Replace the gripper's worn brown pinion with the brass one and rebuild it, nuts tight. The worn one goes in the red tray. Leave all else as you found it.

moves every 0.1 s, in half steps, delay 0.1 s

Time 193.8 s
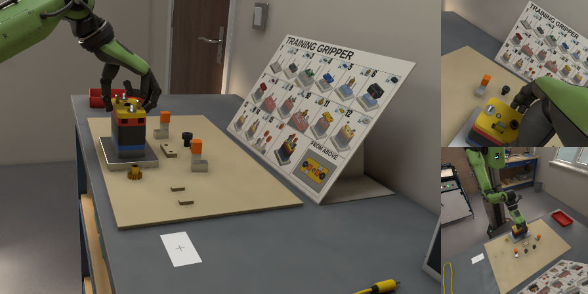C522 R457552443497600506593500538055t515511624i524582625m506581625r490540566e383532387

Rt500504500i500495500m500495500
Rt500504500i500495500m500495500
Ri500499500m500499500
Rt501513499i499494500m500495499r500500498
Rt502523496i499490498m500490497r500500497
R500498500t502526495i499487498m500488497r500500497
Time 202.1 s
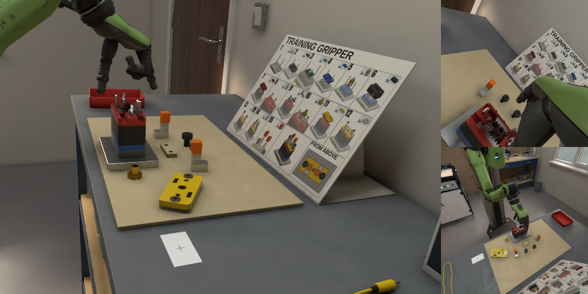C522 R457542443508599490578500562071t515489623i516605624m506544579r490540566e386530391

Rm500499495
Rt500499500
hold
hold
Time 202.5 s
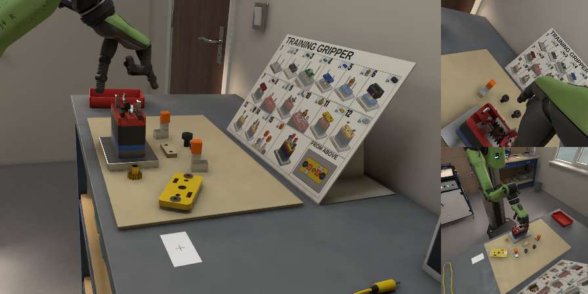C522 R457542443508599490578500562072t515487623i515606624m506543574r490540566e386530391

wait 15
Rt500513502i499487502
Rt500518502i499482502
Ri500485501
Rt500511500i500489500
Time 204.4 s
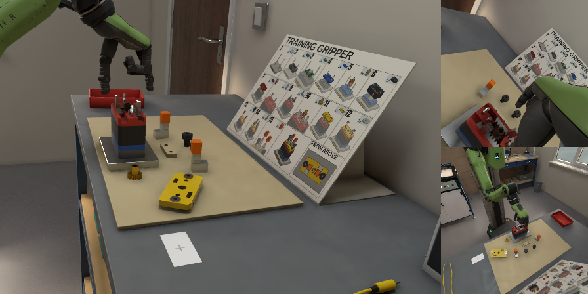C522 R457542443508599490578500562048t515503625i515589626m506543574r490540566e386530391

Rt500511500i500489500
Rt500513500i500489500
Rt500511500i500489500
Rt500509500i500488500
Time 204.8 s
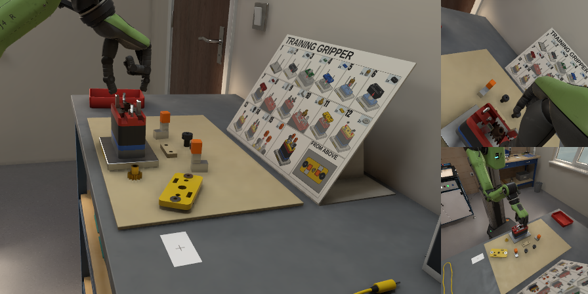C522 R457542443508599490578500562027t515517625i515576626m506543574r490540566e386530391

Rt500509500i500494500
Rt500504500i500494500
Rt501505499i501492499
Rt500502500i500497500
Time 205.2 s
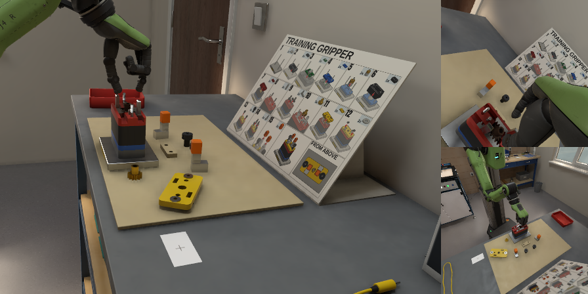C522 R457542443508599490578500562015t515525625i515567626m506543574r490540566e386530391

Rt501508498i501493498
Rt500501500i499502500
R498510501i499502500
R500528500
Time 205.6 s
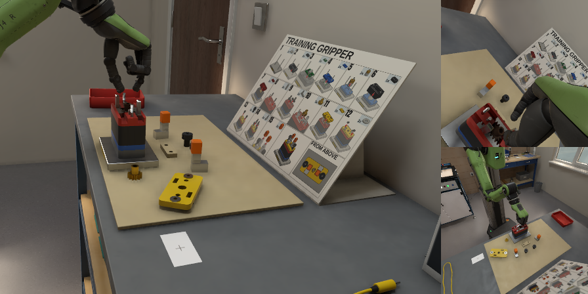C522 R457543443508599490578500562011t515528624i515565625m506543574r490540566e386530391

R500540500
R500540500
R498530501
hold
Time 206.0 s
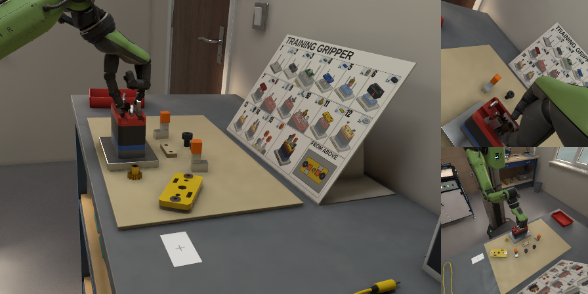C522 R457550443508599490578500562012t515527624i515566625m506543574r490540566e383531390

R500504500500500500500
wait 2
R500500500t500505500i500496500
hold
Ri500496500
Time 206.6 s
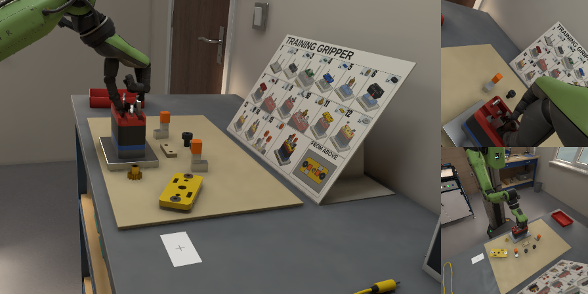C522 R457551443507599490578500562009t515529624i515564625m506543574r490540566e383531389

Rt500504500i501495500
Rt500504500
Rt499504500i500495500
Rt500499500i500497500
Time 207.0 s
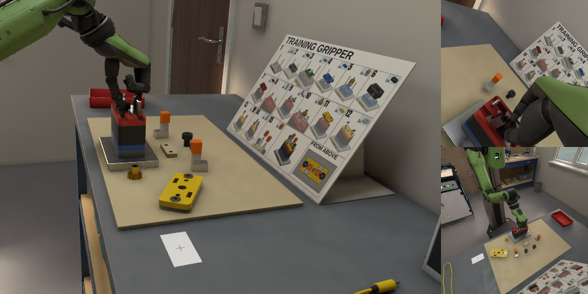C522 R457551443508599490578500562003t515533625i516559626m506543574r490540566e383531389

Rt500504499i500496499m500500499
Rt501505498m501500497r500501498
R500498500t501507498i501496498r500500497
R500494500m500500497r500500497
